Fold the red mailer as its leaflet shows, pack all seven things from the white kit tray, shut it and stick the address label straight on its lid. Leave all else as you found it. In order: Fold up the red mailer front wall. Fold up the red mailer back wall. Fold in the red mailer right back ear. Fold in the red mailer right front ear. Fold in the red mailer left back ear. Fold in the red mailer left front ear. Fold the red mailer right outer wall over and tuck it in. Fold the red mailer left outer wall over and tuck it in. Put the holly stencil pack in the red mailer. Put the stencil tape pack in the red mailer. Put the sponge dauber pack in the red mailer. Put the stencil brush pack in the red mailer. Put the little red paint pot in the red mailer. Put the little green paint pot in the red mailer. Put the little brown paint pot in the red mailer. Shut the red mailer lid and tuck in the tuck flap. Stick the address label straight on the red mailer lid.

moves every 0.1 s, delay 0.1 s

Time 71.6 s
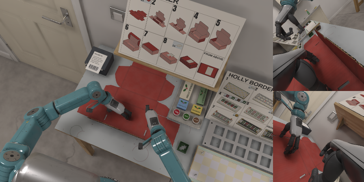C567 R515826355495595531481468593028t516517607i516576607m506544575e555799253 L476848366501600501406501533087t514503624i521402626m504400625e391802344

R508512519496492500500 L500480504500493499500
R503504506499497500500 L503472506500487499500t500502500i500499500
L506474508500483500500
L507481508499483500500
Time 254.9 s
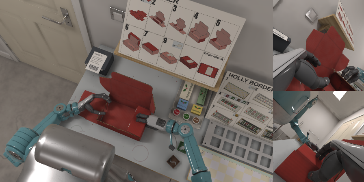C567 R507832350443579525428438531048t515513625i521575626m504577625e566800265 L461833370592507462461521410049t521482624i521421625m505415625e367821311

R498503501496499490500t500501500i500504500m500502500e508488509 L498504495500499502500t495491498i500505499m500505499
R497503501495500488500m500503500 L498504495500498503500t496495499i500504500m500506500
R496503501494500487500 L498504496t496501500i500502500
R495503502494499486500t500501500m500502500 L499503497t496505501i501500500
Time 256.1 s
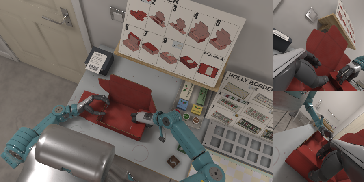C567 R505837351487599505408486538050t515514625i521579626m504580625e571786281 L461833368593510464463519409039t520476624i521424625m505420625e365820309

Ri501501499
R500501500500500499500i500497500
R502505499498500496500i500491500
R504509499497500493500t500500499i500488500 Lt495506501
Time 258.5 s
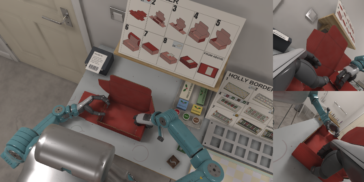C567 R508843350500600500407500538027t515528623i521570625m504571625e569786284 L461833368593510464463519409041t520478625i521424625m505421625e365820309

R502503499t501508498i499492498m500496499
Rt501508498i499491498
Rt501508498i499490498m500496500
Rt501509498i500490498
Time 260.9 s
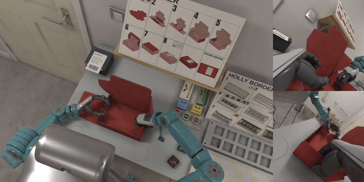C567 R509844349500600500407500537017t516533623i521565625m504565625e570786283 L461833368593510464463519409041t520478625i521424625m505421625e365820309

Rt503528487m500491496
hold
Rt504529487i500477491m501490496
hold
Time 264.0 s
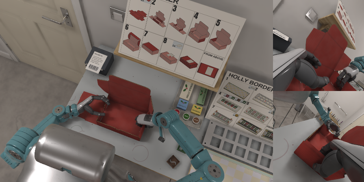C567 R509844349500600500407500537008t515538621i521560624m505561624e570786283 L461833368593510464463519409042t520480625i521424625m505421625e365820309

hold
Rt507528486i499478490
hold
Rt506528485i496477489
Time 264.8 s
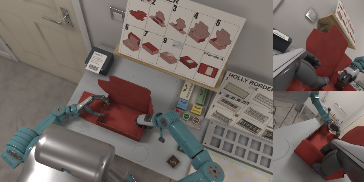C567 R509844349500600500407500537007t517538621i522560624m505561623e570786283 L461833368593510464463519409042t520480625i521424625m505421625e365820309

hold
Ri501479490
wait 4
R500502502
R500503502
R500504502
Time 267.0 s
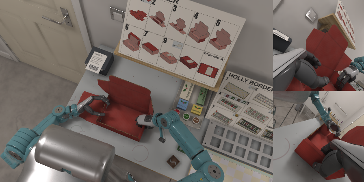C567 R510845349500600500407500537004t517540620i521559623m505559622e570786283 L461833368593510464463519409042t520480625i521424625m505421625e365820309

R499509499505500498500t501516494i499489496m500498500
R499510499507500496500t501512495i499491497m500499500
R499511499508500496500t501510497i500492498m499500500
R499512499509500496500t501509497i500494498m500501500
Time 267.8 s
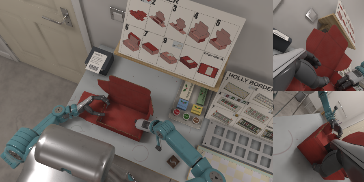C567 R509847349510597524407500537008t516537622i520559624m505561623e571788276 L461833368593510464463519409042t520480625i521424625m505421625e365820309

R499507499511500496500
R500507499510500495500t502509498
R500506499509500496500
R500505499508500496500m500499500
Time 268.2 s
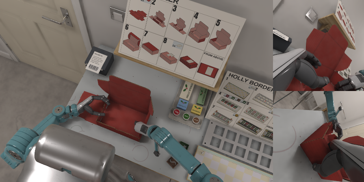C567 R509848348515591538407500537006t515538622i521558624m504560623e571791271 L461833368593510464463519409042t520480625i521424625m505421625e365820309

R500505500506500497500t502510497
R501505500504500498500i500494499
hold
R501505501
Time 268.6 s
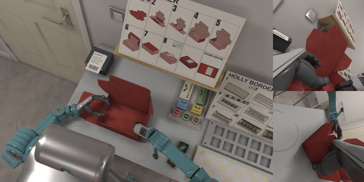C567 R509848348518587546407499537006t515537623i521558624m504559623e571793267 L461833368593510464463519409042t520480625i521424625m505421625e365820309

Rt503512496m500499500
hold
R501505501500500499500
R501506500502500498500
R501506500503500498500
R501506500504500498500
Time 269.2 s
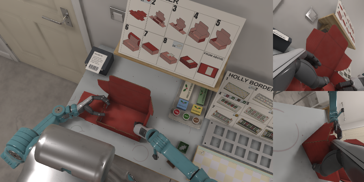C567 R509848348519586548407500537006t515537623i521557624m504559624e571793267 L461833368593510464463519409042t520480625i521424625m505421625e365820309

R501507500504500498500
R501507500504501497500
R501508500504501497500
R501509500504500497500
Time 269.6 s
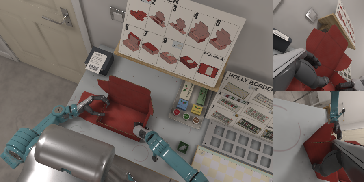C567 R509848348521582553407499537006t515537623i521557624m504559624e570795264 L461833368593510464463519409042t520480625i521424625m505421625e365820309

R501509500504500498500
R502510501503500498500t501511497m500499500
R502510501502500497500
hold
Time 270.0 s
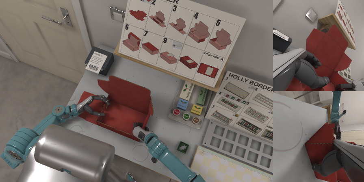C567 R509848348522578558407499537006t515536623i521556624m504558623e569797261 L461833368593510464463519409042t520480625i521424625m505421625e365820309

R502510501500501499500
hold
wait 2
Rt503522491i500489496m500496498
Rt505534482i499481491m500492496
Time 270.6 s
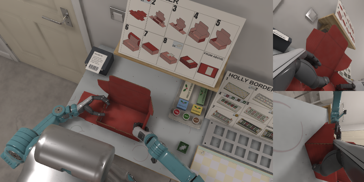C567 R509848348522578558407499537006t514536623i521556623m504558624e569797261 L461833368593510464463519409042t520480625i521424625m505421625e365820309

Rt506535481i499480490m500492496
Rt506536481i498479490m500492497
R502510500
hold
hold
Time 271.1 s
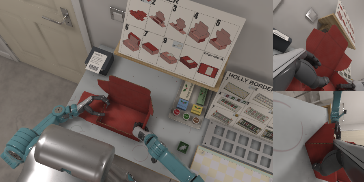C567 R509848348523578559407499537003t515537623i521554623m504555623e569798261 L461833368593510464463519409042t520480625i521424625m505421625e365820309

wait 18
Rt502520492i499489495m500496498
Rt500501500i500499500m500499500
Rt500499500i500501500m500501500
Rt500499500i500502500m500502500
Rt500499499i500504501m500503500
Rt500499499i501505501m500503500
Rt501494500i501512503m500507501
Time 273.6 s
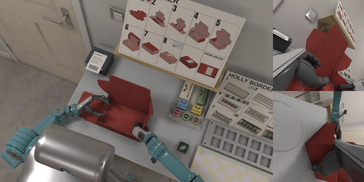C567 R508848348523578559407499537007t514533624i521554622m504557623e569798261 L461833368593510464463519409042t520480625i521424625m505421625e365820309

Rt501493501i501515504m500507502
Rt501495501i501518504
Rt500498501i501520504m500503501
Ri501521503
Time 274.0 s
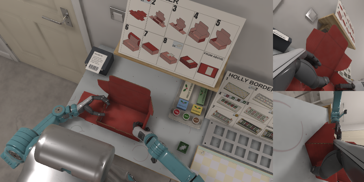C567 R509848348523578558407499537019t515527624i521558623m504565625e569798261 L461833368593510464463519409042t520480625i521424625m505421625e365820309

Ri501520503
Ri502519503
Ri502516503
hold
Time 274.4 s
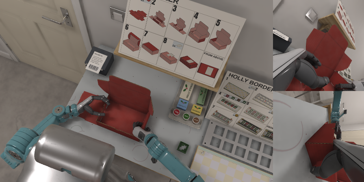C567 R509848348523578559407499538025t515527625i520567624m504566625e569797261 L461833368593510464463519409042t520480625i521424625m505421625e365820309

Ri503515503
Rm501500500
hold
Ri504514503
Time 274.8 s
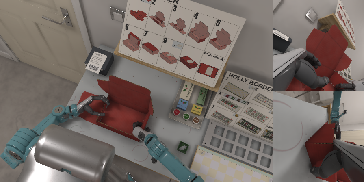C567 R509848348523578559407499537026t515527625i520568625m504567625e569797261 L461833368593510464463519409042t520480625i521424625m505421625e365820309

hold
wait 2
R502505502500500497500t500498500i504517501m500502500
R502499503501500494500t500492500i504524500m499508500
R504497507503500489500t500489500i504528498m499512500
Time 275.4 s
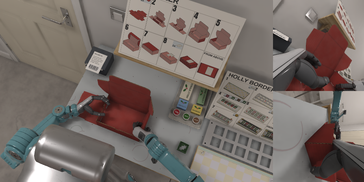C567 R509847348523577560407499537027t515527625i521569626m505567625e569797260 L461833368593510464463519409042t520480625i521424625m505421625e365820309

R507496510504500485500i503521497m500511500
R510495512503499483500i501510497m500507499
R511495514501499483500i499501499e498497519
R510496514501499485500i497490501
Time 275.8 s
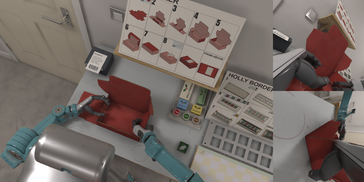C567 R512845352536569563408515537058t515516625i525597624m504581625e567799264 L461833368593510464463519409042t520480625i521424625m505421625e365820309

R508497512502499487500i497484502m500499500
R505500507501499491500i498484501m500498500
R502504503i499487501m500497501
R501506501i499490500m500497501
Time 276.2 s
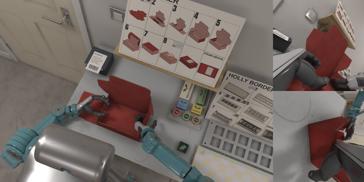C567 R515844356547560565412531536053t515515625i522585626m504582625e566798270 L461833368593510464463519409042t520480625i521424625m505421625e365820308

R502506500i499492500
R502507500i499494499
R502508501
R503508500i500497499
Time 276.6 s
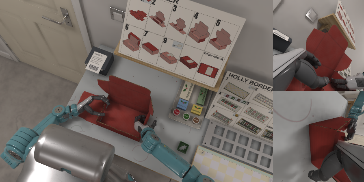C567 R515845357547561564412531535047t515516625i521577626m504579626e566798270 L461833368593510464463519409042t520480625i521424625m505421625e365820308

R503508500
Ri500500499
Ri500501500
R504507500
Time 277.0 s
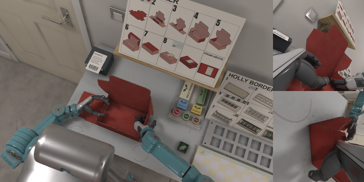C567 R515845357547561564412531535046t515516625i521575625m504579626e566799271 L460833368593510464463519409042t520480625i521424625m505421625e365820309

Ri501501501
Ri501501501
hold
Ri500501500
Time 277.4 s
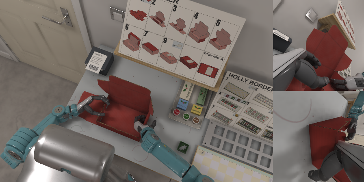C567 R515845357547562563412531535047t515516625i521577626m504579626e566799271 L460833368593510464463519409042t520480625i521424625m505421625e365820309

hold
hold
R504507500504499498500i500501500
R504507500505499498500
R504508500505499497500
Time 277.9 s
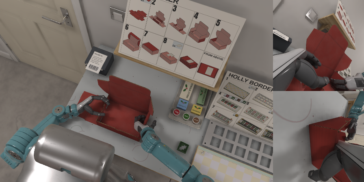C567 R515845357547561564412530535048t515516625i521578625m504579626e566799271 L460833368593510464463519409042t520480625i521424625m505421625e365820309

R504509500505498497500
R504510500505498497500
R504510500505499497500i500499500
R505510500505499497500
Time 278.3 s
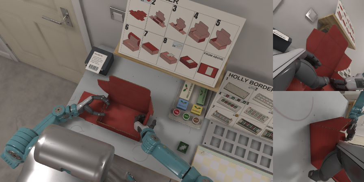C567 R515845357546558567411530535048t515516625i521579626m504579626e566799270 L460833368593510464463519409042t520480625i521424625m505421625e365820309

R505510500506498497500
hold
hold
hold
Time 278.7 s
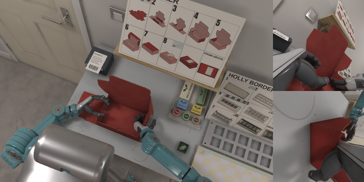C567 R514845358546557568411530535048t515516625i521579626m504579626e565799269 L460833368593510464463519409042t520480625i521424625m505421625e365820309

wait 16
Ri499499499
hold
hold
Ri500499500
Ri501500501
hold
hold
Rt500506500i500495500m500494500
Rt500511500i500489500m500488500
Rt500512500i500500499m500487500
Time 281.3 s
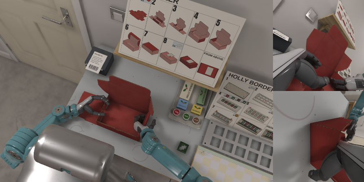C567 R514845358546557568411530535043t515518625i521577626m504576626e565799269 L460833368593510464463519409042t520480625i521424625m505421625e365820309

Rt500511500i500502500m500492500
Rt500506498i500492498m500500498
Rt502517493i499481496m500496496
Rt503528486i499473492m501491495
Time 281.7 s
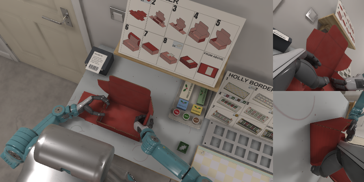C567 R514845358546557568411530535025t515531624i521573625m504568625e565799269 L460833368593510464463519409042t520480625i521424625m505421625e365820309

R506510499504500497500t503528486i499473491m501490496
Rt503524488i499475491m500490497
Rt503524488i500478492m500492498
Rt503525488i500479492m500493499
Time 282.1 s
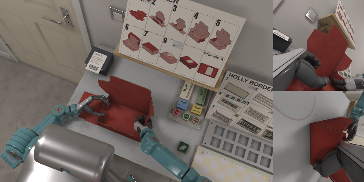C567 R515845358547556568412531536004t517541620i519561623m504559621e565800269 L460833368593510464463519409042t520480625i521424625m505421625e365820308

Rt503524489i500480493m500493499
R506509499t502520491i499483494m500495499
Rt501515494i500486496m500497500
Rt500509497i500491497m500499500
Rt499503500i500494499m500501501
Rt499500500i501497499m500502501
Rt499498501i501498500m500503501
Rt499496501i500499500
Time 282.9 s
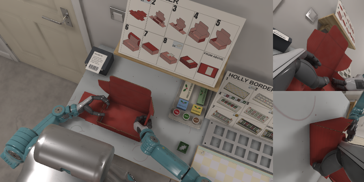C567 R514845358547556569412531535007t517538622i521562624m504559624e565800269 L460833368593510464463519409042t520480625i521424625m505421625e365820308

Rt499496501i500499500m500502501
Ri500499500
Rt500501500i500497499m500499500
Rt500504500i500496499m500498500
Rt500505499i500495499
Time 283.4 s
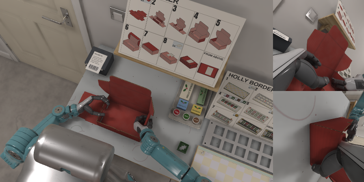C567 R514845358547556568412531535012t516535623i521562625m504561625e565800269 L460833368593510464463519409042t520480625i521424625m505421625e365820308

Rt500503499
Rt500501500i500496499m500499500
Rt500498501i500497500
Rt500497501i500498500
Rm500501500
Rt500497500i500499499
hold
Ri500499500
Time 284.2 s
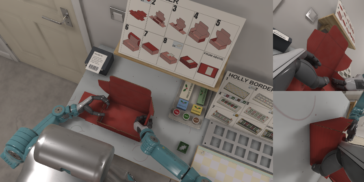C567 R514845358547556568412531535012t516534623i521563625m504560625e565800269 L460833368593510464463519409042t520480625i521424625m505421625e365820308

hold
Rt500503500i500496500m500499500
Ri500496499
hold
Rt499500500i500497499
Rt500499500i500498499
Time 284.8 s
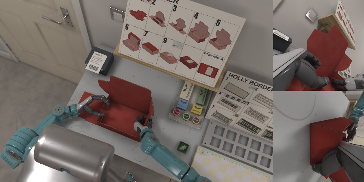C567 R514845358547556568412531535011t515535623i521563625m504560625e565800269 L460833368593510464463519409042t520480625i521424625m505421625e365820308

R507509499504499498500i500499500
Ri500501500m500501500
R507510499t500499500i500501500m500502500
R506510499505499498500t500498500i500502500m500503500
Rt500497500i500502500m500503500
R506510499t500494500i500504500m500506500
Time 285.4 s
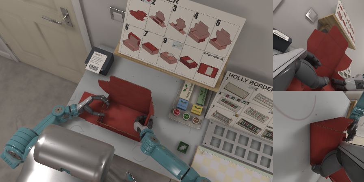C567 R514845358547555569412531536015t515533623i521565626m504562625e565800269 L460833368593510464463519409042t520480625i521424625m505421625e365820308

R506510499504498498500t500493501
Rt500492501i500502500
Rt500494501
Rt500495501
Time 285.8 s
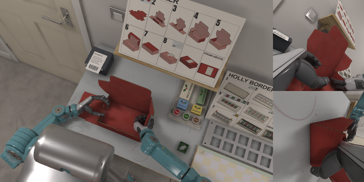C567 R514845358547556568412531535027t515525624i521568626m504567625e565800269 L460833368593510464463519409042t520480625i521424625m505421625e365820308

hold
Rt500499500
hold
Rt500502500
Rt500502500
Rt500503500
Rt500502499
Rt500502499
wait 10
Rt500500501
hold
hold
hold
